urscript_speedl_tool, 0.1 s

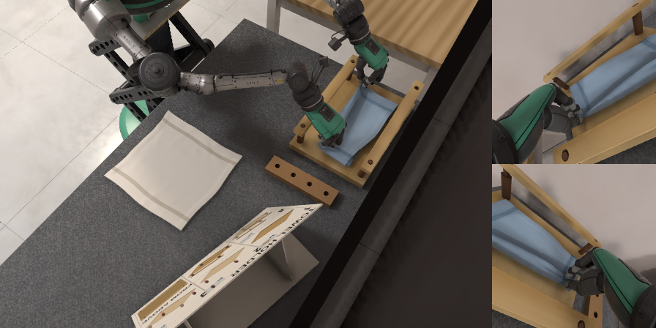R 217 1011 680, 1 100 -1, 82 -1 -57, 1, tips 15 36 126, 25 51 126, 7 53 127, -10 43 56, -22 42 51. L 347 1010 880, 1 100 -1, -82 2 57, 0, tips 15 -35 125, 25 -50 126, 6 -49 125, -10 -43 56, -22 -42 51. Base. Camera 1077, 0 86 51, 100 0 0

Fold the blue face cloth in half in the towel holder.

speedl(in_tool([0.000, -0.002, 0.020, 0.12, 0.03, 0.00]), a=5) # right
rq_move(255) # right
set_thumb([0.000, -0.100, 0.020]) # right
set_index([0.010, 0.080, 0.020]) # right
set_middle([0.010, 0.080, 0.020]) # right
set_ring([0.000, -0.010, 0.010]) # right
set_little([0.000, 0.000, 0.000]) # right
speedl(in_tool([0.004, -0.014, 0.010, 0.00, 0.00, 0.00]), a=5) # left
rq_move(255) # left
set_thumb([0.000, 0.080, 0.020]) # left
set_index([0.020, -0.090, 0.030]) # left
set_middle([0.010, -0.070, 0.020]) # left
set_ring([0.001, 0.022, 0.031]) # left
set_little([0.010, 0.020, 0.010]) # left
set_base([0.000, 0.000, 0.00])
